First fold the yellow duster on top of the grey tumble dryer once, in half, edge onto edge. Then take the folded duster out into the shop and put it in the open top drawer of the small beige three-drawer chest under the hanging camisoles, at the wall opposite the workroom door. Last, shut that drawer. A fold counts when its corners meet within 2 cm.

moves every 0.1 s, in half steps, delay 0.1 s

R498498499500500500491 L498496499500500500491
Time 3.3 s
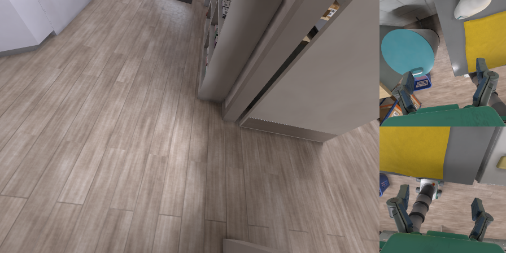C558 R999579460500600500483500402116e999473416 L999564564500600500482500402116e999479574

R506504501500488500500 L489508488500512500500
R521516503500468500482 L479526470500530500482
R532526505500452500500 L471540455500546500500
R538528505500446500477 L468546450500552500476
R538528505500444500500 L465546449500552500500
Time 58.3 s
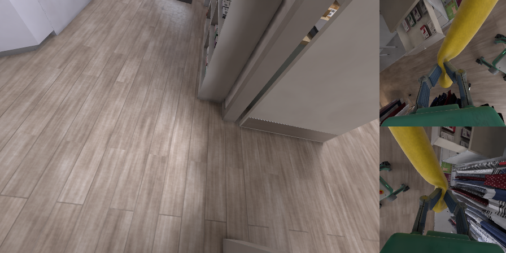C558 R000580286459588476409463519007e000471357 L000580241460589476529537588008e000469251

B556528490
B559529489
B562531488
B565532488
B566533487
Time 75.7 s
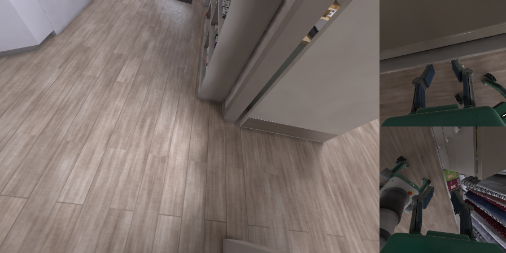C558 R000632195466594503422470555040e000520234 L000687150454589505510500600040e000585116

L496494501
L492494502
L488494503
L486494503
L486494503
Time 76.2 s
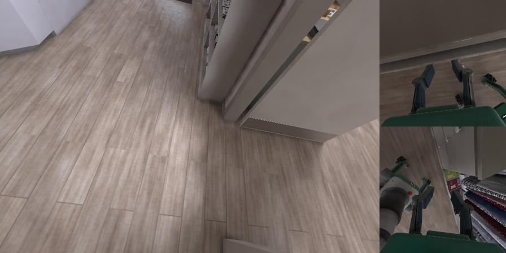C558 R000632195466594503422470555040e000520234 L000687150454589505510500600040e000586118

L488494503
L490494502
L490494502
L490494502
L490494502
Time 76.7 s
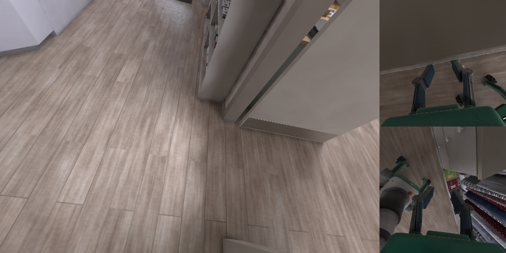C558 R000632195466594503422470555040e000520234 L000687150454589505510500600040e000586120

L490494502
L490494502
L492494502
L490494502
L486494503
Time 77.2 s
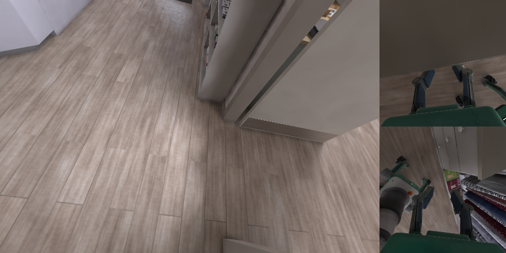C558 R000632195466594503422470555040e000520234 L000687150454589505510500600040e000587122

L502496501
hold
L502496501500500500500
hold
hold
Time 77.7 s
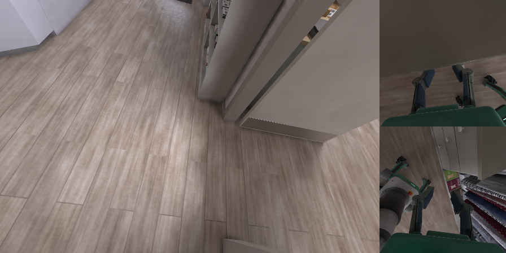C558 R000632195466594503422470555040e000520234 L000686150454589505510500600040e000586121

hold
L520490499499500502500
L540486497
L560480494
L570476494500500500510e522478435
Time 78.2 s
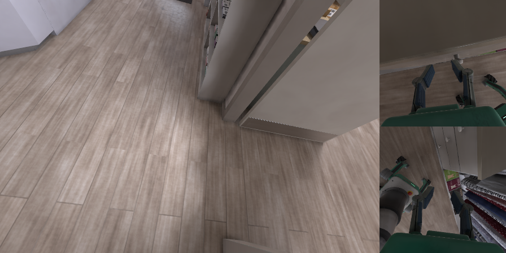C558 R000632195466594503422470555040e000520234 L000685150453588504510500600040e000584117

L572468491500500498500e527478432
L572466491501500496519
L567460488501500494500
L563458487499500494528
L560456484498500492500
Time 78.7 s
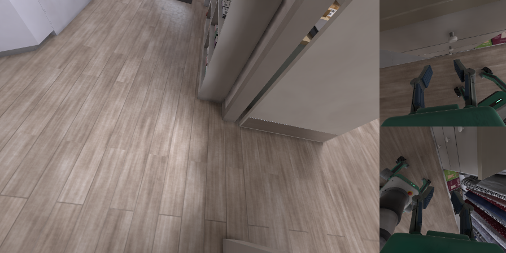C558 R000632195466594503422470555040e000520234 L000676147455589505509500600060e000577100

L556456485497500488508
L550452484499500488500
L547450483499502488507
L542448480497502486500
L539446481497500486507
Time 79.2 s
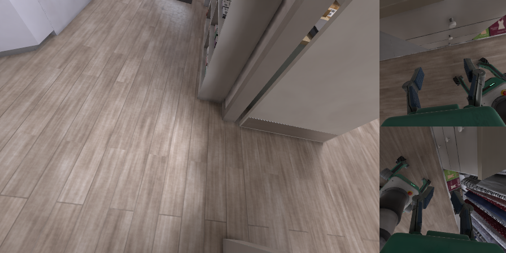C558 R000632195466594503422470555040e000520234 L000665143462592504510500600083e000566090

L535448483499500486500e512456481
L531450482499500486500e516464480
L520466489498500490500e508476490
hold
hold
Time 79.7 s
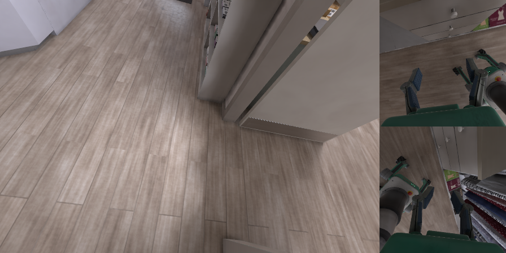C558 R000632195466594503422470555040e000520234 L000654139471596502510501600091e000554084

hold
hold
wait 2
L499496502
hold
hold
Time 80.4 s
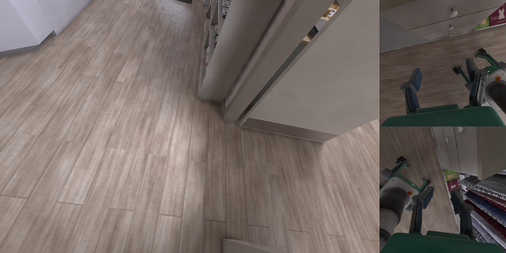C558 R000632195466594503422470555040e000520234 L000654139471596502510501600091e000554084

hold
hold
hold
hold
hold
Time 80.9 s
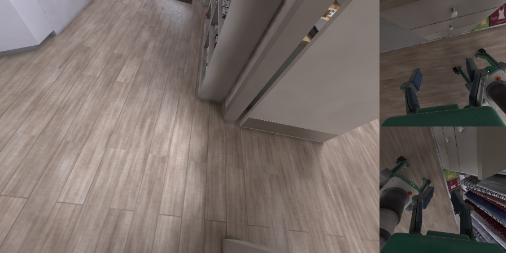C558 R000632195466594503422470555040e000520234 L000654139471596502510501600091e000554085

hold
hold
hold
hold
hold
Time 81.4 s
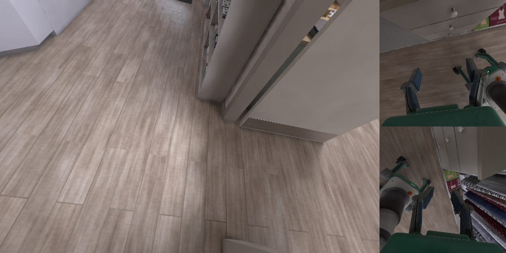C558 R000632195466594503422470555040e000520234 L000654139471596502510501600091e000554085

done
